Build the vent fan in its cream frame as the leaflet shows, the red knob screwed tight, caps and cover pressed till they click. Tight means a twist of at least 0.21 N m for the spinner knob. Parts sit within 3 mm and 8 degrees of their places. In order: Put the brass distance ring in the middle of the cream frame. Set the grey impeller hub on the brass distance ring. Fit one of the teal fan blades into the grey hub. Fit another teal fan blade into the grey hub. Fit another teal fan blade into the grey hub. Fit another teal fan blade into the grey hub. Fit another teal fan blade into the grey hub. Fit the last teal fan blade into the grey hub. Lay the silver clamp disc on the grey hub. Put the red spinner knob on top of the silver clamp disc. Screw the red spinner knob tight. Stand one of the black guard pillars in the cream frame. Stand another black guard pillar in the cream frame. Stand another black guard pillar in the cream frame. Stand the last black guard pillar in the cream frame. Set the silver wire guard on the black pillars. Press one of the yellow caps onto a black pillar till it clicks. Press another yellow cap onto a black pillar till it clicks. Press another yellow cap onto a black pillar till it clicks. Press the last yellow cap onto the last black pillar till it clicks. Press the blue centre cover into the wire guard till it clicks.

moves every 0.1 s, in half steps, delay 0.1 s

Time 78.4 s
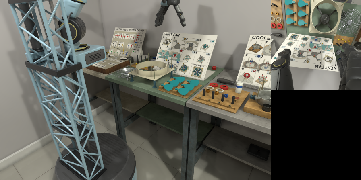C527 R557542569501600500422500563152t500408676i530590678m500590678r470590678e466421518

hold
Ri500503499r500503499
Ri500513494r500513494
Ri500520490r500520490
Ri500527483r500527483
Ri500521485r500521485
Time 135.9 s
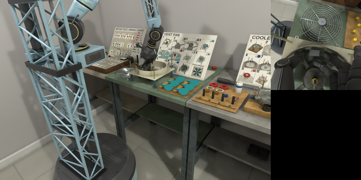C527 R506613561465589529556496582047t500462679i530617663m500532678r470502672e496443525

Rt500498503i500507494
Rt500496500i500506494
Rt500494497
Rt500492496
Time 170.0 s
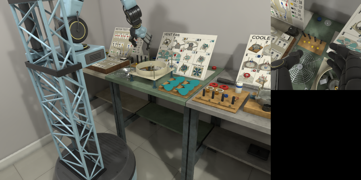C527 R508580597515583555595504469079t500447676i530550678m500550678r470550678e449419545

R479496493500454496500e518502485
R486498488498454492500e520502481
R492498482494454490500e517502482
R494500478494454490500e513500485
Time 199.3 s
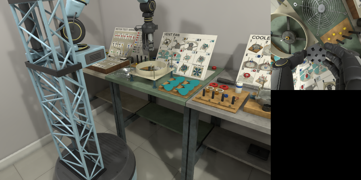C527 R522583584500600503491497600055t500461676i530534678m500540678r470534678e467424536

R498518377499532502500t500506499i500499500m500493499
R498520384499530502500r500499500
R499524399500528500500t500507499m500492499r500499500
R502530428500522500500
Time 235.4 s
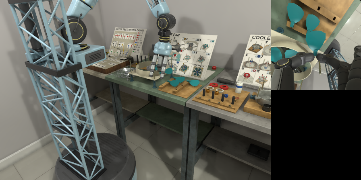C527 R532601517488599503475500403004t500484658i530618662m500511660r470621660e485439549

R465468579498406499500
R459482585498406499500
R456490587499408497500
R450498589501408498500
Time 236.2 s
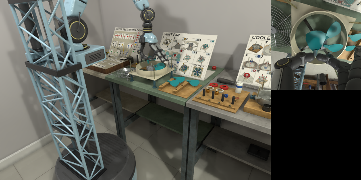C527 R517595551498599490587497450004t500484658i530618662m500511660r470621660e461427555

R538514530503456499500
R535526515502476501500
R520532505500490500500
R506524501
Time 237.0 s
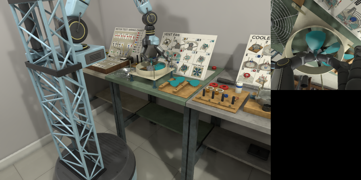C527 R523601556501600491597497476004t500484658i530618662m500511660r470621660e467431557

R505502498502510517500
R506504497501508514500
R503508499501504507500
R499508502
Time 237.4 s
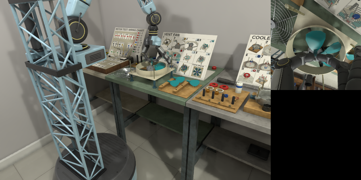C527 R524602556492599491596505471004t500484658i530618662m500511660r470621660e471433556

R500510500
R500510500500498500500
R498510499500496500500
R497512501500494500500
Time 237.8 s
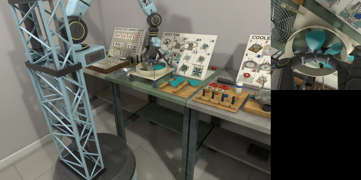C527 R524604556492599491596506472004t500484658i530618662m500511660r470621660e473434557

R500512500500494500500
R499510502500494500500
R500508500
R498506499
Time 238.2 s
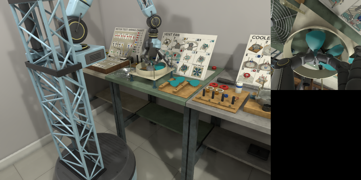C527 R524606556492599491597506476004t500484658i530618662m500511660r470621660e475435557

R500502500
hold
hold
Rt500503498i500503498m500495497r500503497
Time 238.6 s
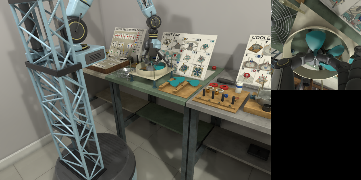C527 R523607556492599491597506476004t500484658i530618662m500511660r470621660e475436558

Rt500501499i500501499m500498499r500501499
Rt500499500i500499501m500501500r500499501
hold
Rt500498500i500499501m500502500r500499501
Rt500497500i500502498m500505500r500501499
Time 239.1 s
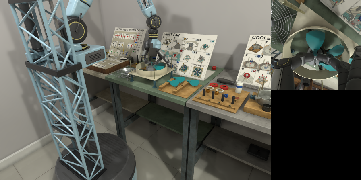C527 R524607556492599491597506476005t500483658i530619662m500512660r470621660e475436557

Rt500495500i500504496m500506500r500503498
Rt500497500i500505496
Ri500504496r500502498
Rr500501499
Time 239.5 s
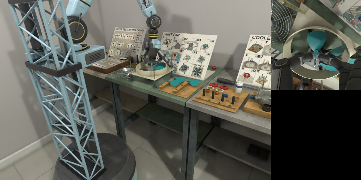C527 R524607556492599491597506476014t500479658i530622659m500517660r470623658e475436557

R500498500
R500480500i500501499
R500462500
R500450500
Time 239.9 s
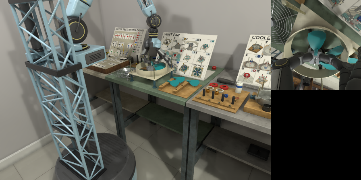C527 R524604556492599491597506476016t500479658i530624657m500518660r470624657e474435557

R503450502i500501500
R521458507500502500500
R541470509500508500500
R556488499498524499500
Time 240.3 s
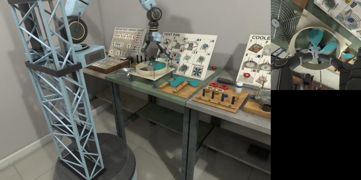C527 R526595557493599492597505475016t500479658i530625656m500518660r470624657e468430554

R564500481497540501500
R561504449498560499500
R557504422498578499500
R554506404497588498500
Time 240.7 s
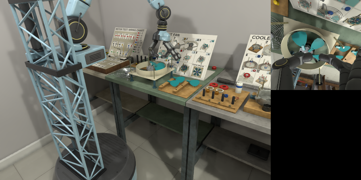C527 R538594551490599493583505444016t500479658i530625657m500518660r470624657e473434555

R555510402497592498500
R561516408496592500500
R565522417496592500500
R572532433496590500500
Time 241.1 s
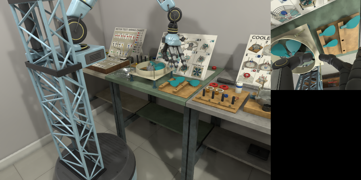C527 R550597531487599499532503405016t500479658i530625657m500518660r470624657e484440553

R574542445496590500500
R576548455497590501500
R574550461497590501500
R569552467498582499500
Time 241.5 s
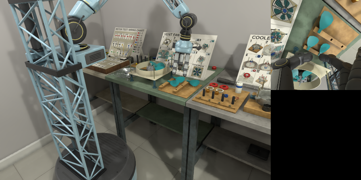C527 R565605520487599505467501405016t500479658i530625657m500518660r470624657e498453553

R557554472498570499500
R535554483499544497500
R514548492499518497500
R502528501
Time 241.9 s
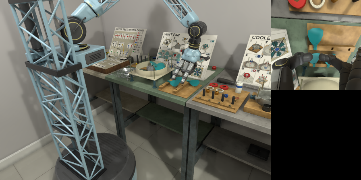C527 R575616515489599510431500427016t500479658i530625657m500518660r470624657e510467552

hold
hold
R498498499500500500500
R500500500
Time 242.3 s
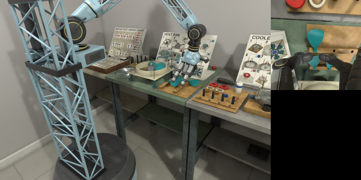C527 R575619515490599509431500427016t500479658i530625657m500518660r470624657e511469552

hold
R500502500
R500512500
R499524502
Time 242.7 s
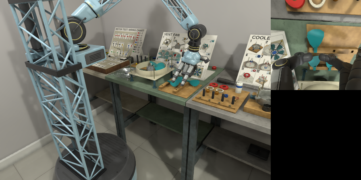C527 R575619515490599509431500427016t500479658i530625657m500518660r470624657e511470552

R499528502
R500520500
R500510500
R500504500
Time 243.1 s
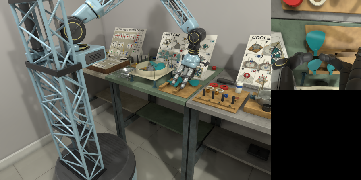C527 R575624516490599509431500427016t500479658i530625657m500518660r470624657e513473552

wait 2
Rt500502500m500498500
Rt500506500m500495500
Rm500495500
Rt500505500m500495500
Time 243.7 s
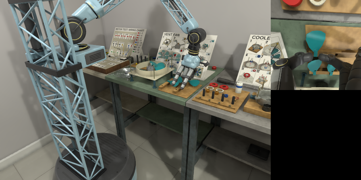C527 R575624516490599509431500427012t500481658i530625657m500516660r470624657e513473552

Rt500504500m500495500
Rt500504500m500495500
Rt500500498m500498498
Rt500502497i500497503m500495496r500495504
